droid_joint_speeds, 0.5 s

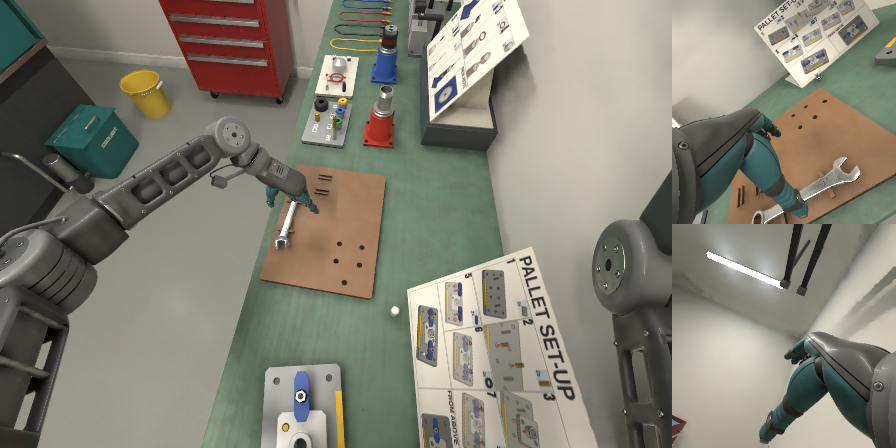R joints 86 12 -16 97 16 -72 24, 604 -151 1692, 90 23 -37, 38 -1 92, 96, tips 15 -12 123, 21 106 124, 4 106 125, -13 107 122. L joints 71 36 -78 66 114 -70 -74, 601 155 1003, -1 -5 -100, 8 100 -5, 71, tips 15 11 123, 15 -105 124, 6 -44 78, -10 -40 66. Torso joints 450. Base. Head 6 60. Camera 226 7 1597, 49 5 -87, 11 -99 0

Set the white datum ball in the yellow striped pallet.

[0.00, 0.00, 0.00, 0.00, 0.00, 0.00, 0.00, 0.00, 0.000, 0.000, 0.000, 0.000, 0.000, 0.000, 0.000, 0.000, 0.000, 0.000, 0.000, 0.000, 0.00, 0.02, 0.00, 0.09, -0.02, 0.02, 0.03, 0.46, 0.000, -0.034, 0.004, -0.001, 0.036, 0.003, -0.001, -0.002, -0.003, 0.000, 0.000, 0.000, 0.000, 0.000, 0.000, 0.000, 0.00, 0.00]
